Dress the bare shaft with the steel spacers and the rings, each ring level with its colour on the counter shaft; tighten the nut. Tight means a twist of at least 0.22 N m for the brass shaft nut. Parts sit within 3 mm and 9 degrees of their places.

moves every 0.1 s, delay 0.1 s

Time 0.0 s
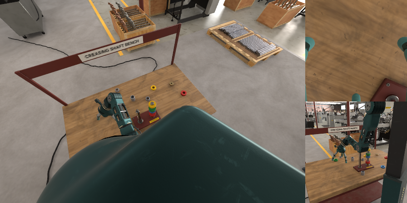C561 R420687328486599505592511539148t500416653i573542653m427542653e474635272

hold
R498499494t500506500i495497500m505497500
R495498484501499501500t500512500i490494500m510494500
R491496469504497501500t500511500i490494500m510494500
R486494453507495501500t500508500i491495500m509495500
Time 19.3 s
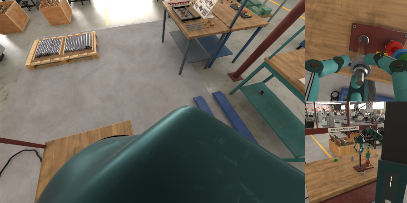C561 R440673162505600497509503600035t500478653i522512653m473516655e478640228

R500515495529498497500
R500514496525498498500
R500513497520499498500
R500514498514499498500
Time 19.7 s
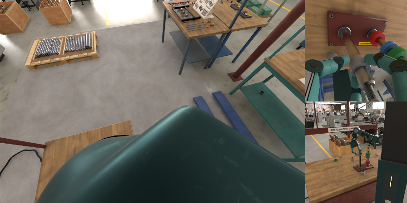C561 R440679162509591540506459591035t500478653i521512653m473516655e470633210

R500517499508499499500
R500525499
R500533500500500500500
R500536500
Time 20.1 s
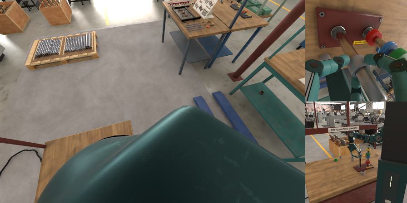C561 R440686162510584554505446584035t500478653i521512653m473516655e468630203

R500536499
R500536499
R500534500
R500528500
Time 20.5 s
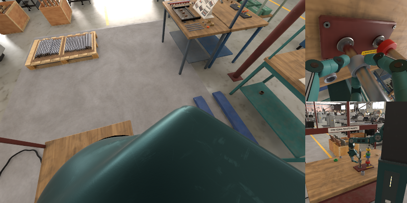C561 R440702162510584554505446584035t500478653i521512652m473516655e467628201

R500521499
R500514499
R500508499
R500504500
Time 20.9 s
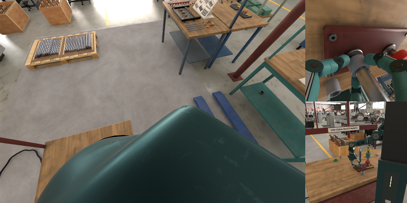C561 R440712162510584554505446584035t500478653i521512652m473516655e464625198

hold
hold
hold
Ri507504499m494504500
Ri505503499m491505500
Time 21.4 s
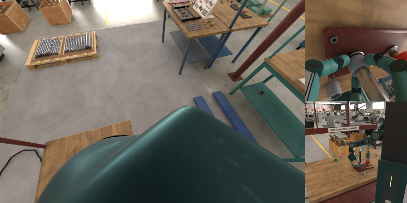C561 R440713162510584553505446584035t500478653i521512652m473516655e464625197

Ri506503498m491505500
Ri508505500m496502499
Ri508505501m501500498
hold
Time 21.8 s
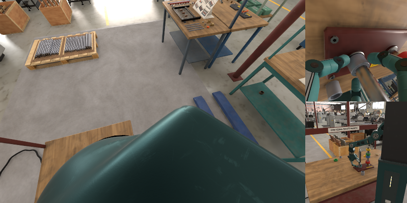C561 R440713162510584553505446584047t500478653i528516651m464521655e464625197

Ri502501501
Rm501500499
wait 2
R499495493t500487500i497498500m503498500
R497489485t500481500i502501500m498501500
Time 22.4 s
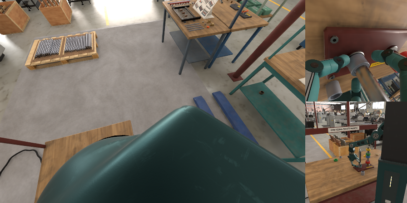C561 R440713162510584553505446584049t500478653i533519652m467519653e464625197

R492482477496500502500t500479500i507504500m493504500
R486478474492501503500
R477477478487501505500
R467479485484501508500
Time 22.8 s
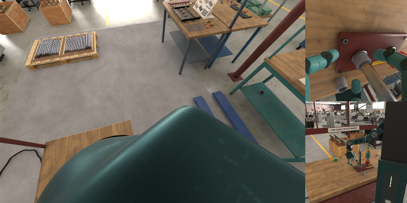C561 R435705152507589546507454588072t500455653i538522652m462522653e463624196

R460485496481500511500
R453489507478500513500
R451494521477500514500
R450498532477501514500
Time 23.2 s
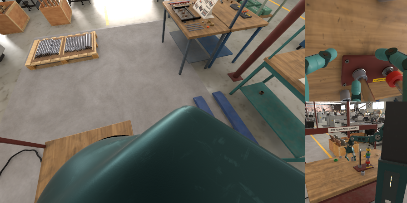C561 R419700149494597522512479597074t500454653i539523652m461523653e463630207

R456502542480501513500
R462505550483501512500
R470507555486501510500
R476508558489502507500
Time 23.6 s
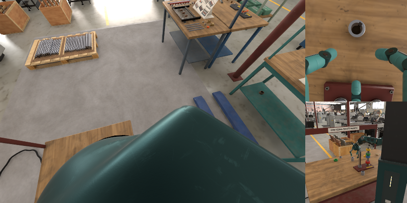C561 R399700165476597492514512598074t500454653i539523652m461523653e468638226

R482509560492502504500
R487510560495501502500
R492510561498501500500
R494509561500502498500
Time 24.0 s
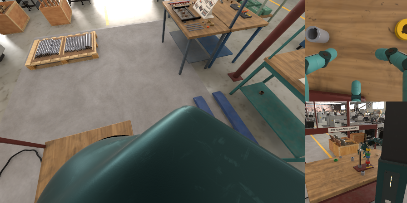C561 R391703190469593479515527595074t500454653i539523652m461523653e473640237

R497508560501502497500
R498508560503502495500
R500509561505502494500
R501508561506502493500
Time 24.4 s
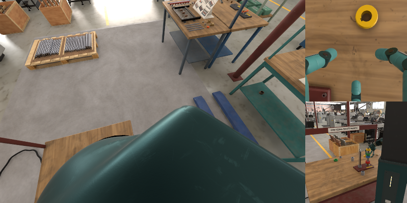C561 R389706216472594479519526595074t500454653i539523652m461523653e472640242

R501508560507502491500
R502508560508502490500
R502509561509502489500
R502509560510502488500
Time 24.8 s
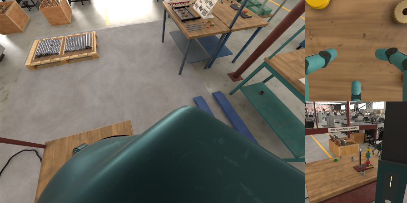C561 R390710242482598488524516596074t500454653i539523652m461523653e465638249

R501508555509502489500
R501507546507502491500
R501506531503502494500
R500504516501501497500
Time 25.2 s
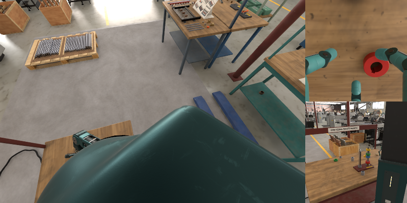C561 R391714266497600499528501596074t500454653i539523652m461523653e454633258

R500502506
hold
hold
hold
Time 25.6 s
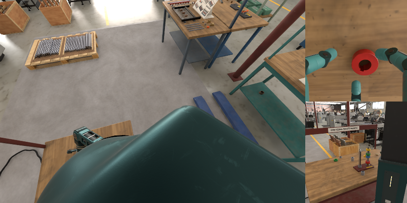C561 R391715270500600500529500596074t500454653i539523652m461523653e451630261

hold
hold
R500503500
R500507500
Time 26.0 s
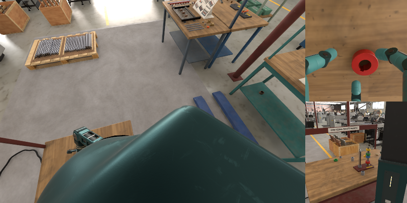C561 R391715270500600500529500596074t500454653i539523652m461523653e451631261

R500510501
R500511501499500499500
R500509501
R500506501
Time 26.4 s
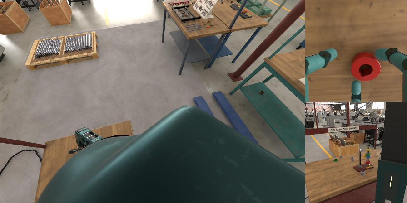C561 R391719271500600499529500596074t500454653i539523652m461523653e447628262

hold
hold
hold
hold
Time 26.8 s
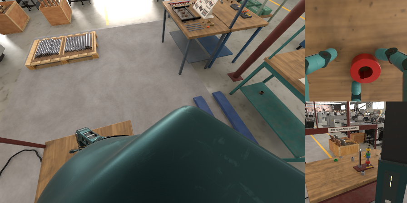C561 R391720271500600499529501596074t500454653i539523652m461523653e446627263

Ri491495500m509495500
Rm510494500
Ri491495500m509495500
Ri493496500m507496499
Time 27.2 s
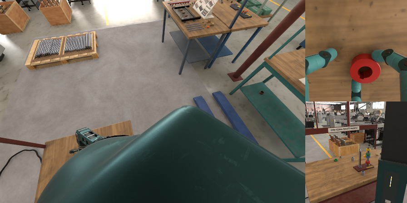C561 R391720271501600499529500596065t500454653i534519653m467519653e446627263

Ri491495499m511494498
Ri489494499m512493497
Ri488493497m513493496
Ri487493496
hold
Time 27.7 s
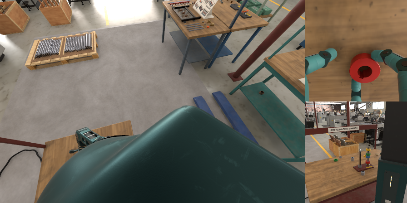C561 R391720271500600499529500596064t500454653i533519654m468518653e446627263

hold
R500497500
R500493499
R500488495499499500500
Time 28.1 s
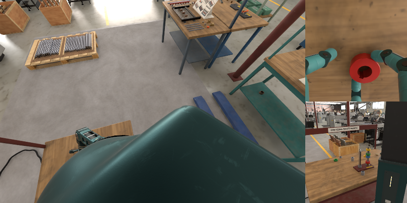C561 R391720271501600499529501596064t500454653i533519653m468519653e446627263

R500484489499498501500
R501482483498497502500
R502481479497497502500
R502485481498498502500
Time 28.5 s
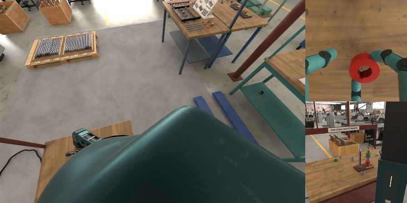C561 R391712264498600497525504597063t500454653i533519653m468519653e454633258

R502490486498498502500
R501495493
hold
hold
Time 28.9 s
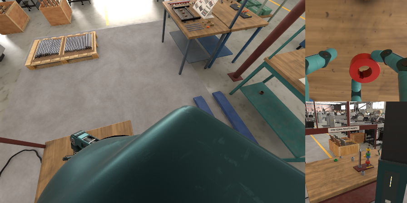C561 R392709260497600495523506597064t500454653i533519653m468519653e457634256

R500495495
R502489487499499502500
R504481475497497504500
R505474466496496505500
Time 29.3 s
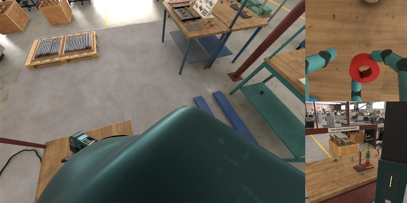C561 R393704254494600493521508597064t500454653i533519653m468519653e461636253

R507468458496496506500
R509464453496495507500
R510462450497495507500
R511462450497495507500
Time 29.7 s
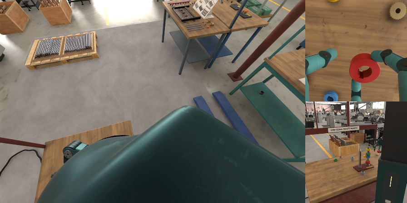C561 R395691238486598488514514598064t500454653i533519653m468519653e469639247

R513462451497494507500
R515462452498494506500
R516462452500494504500
R518463452502493502500
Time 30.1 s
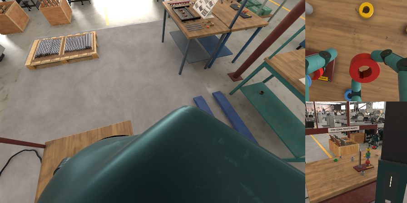C561 R401675216478596484504517598064t500454653i533519653m468519653e478641242

R521465452503493499500
R524467452505493497500
R529472452507493494500
R534478452507493491500
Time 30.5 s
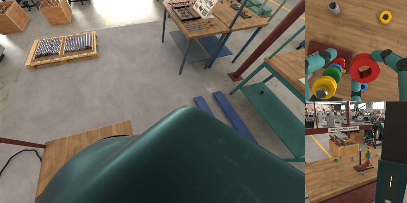C561 R411660196481598489494510599064t500454653i533519653m468519653e476641238

R539486453507493490500
R542494456506494490500
R543500462504495491500
R539504469502497494500
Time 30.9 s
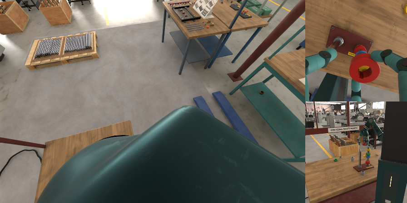C561 R429655177495600499486500599064t500454653i533519653m468519653e470639228

R530506478501498496500
R520505487
R509503494499499499500
hold
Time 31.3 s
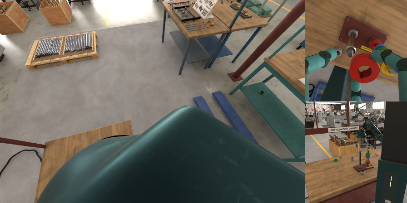C561 R441657168500600501483499599063t500454653i533519653m468519653e473639225

hold
hold
R501500492500501500500
R502502484
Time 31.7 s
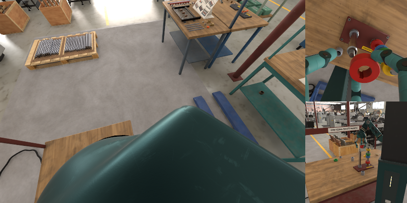C561 R441657168500600500483500599063t500454653i533519653m468519653e474639225

R502507483500501501500
R501512486
R501515493
R500517498
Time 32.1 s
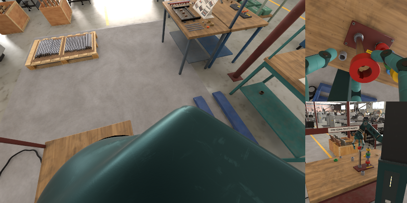C561 R441661161499600501484499599063t500454653i533519653m468519653e474638223

R500515501
R500510501
R500508500
R500509500
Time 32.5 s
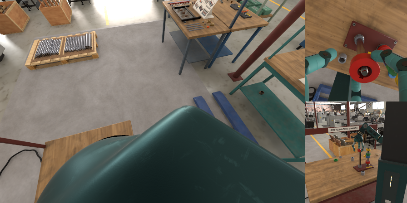C561 R441667161499600500484500599063t500454653i533519653m468519653e476639224

R500511499504501501500
R500514499509501501500
R500519498516500502500
R500524497522500504500
